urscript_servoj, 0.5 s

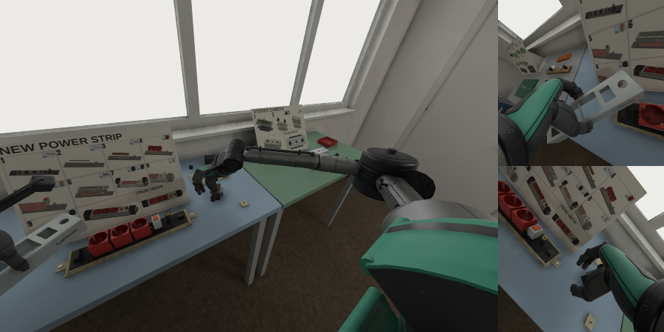R joints 86 63 -84 110 61 -55 38, 548 -199 105, 0 1 -100, 95 30 0, 42, tips 15 18 124, 23 75 126, 6 75 125, -10 40 66, -22 39 59. L joints 103 52 -103 111 50 -87 104, 548 224 122, 5 0 -100, -77 -64 -4, 53, tips 15 -12 124, 24 -80 125, 6 -80 125, -10 -42 56, -22 -41 51. Torso joints 219. Base. Camera 144 -52 508, 66 -51 -55, -57 -82 9
servoj([1.5003, 1.0973, -1.4703, 1.9281, 1.0679, -0.9660, 0.6569]) # right
rq_move(143) # right
set_thumb([0.015, 0.018, 0.124]) # right
set_index([0.023, 0.075, 0.126]) # right
set_middle([0.006, 0.075, 0.125]) # right
set_ring([-0.010, 0.040, 0.066]) # right
set_little([-0.022, 0.039, 0.059]) # right
servoj([1.8053, 0.9033, -1.7894, 1.9451, 0.8793, -1.5186, 1.8174]) # left
rq_move(115) # left
set_thumb([0.015, -0.012, 0.124]) # left
set_index([0.024, -0.080, 0.125]) # left
set_middle([0.006, -0.080, 0.125]) # left
set_ring([-0.010, -0.042, 0.056]) # left
set_little([-0.022, -0.041, 0.051]) # left
set_torso([0.219])
set_base([0.000, 0.000, 0.0000])

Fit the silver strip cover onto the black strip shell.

servoj([1.4960, 1.0964, -1.4728, 1.9265, 1.0645, -0.9620, 0.6582]) # right
rq_move(144) # right
set_index([0.023, 0.076, 0.126]) # right
set_little([-0.021, 0.039, 0.059]) # right
servoj([1.7852, 0.7135, -1.7738, 1.9039, 0.8445, -1.3495, 1.6498]) # left
rq_move(153) # left
set_thumb([0.016, -0.030, 0.122]) # left
set_index([0.023, -0.071, 0.125]) # left
set_middle([0.006, -0.071, 0.123]) # left
set_ring([-0.010, -0.041, 0.057]) # left
set_little([-0.021, -0.041, 0.052]) # left
set_torso([0.221])
set_base([0.000, 0.000, 0.0001])
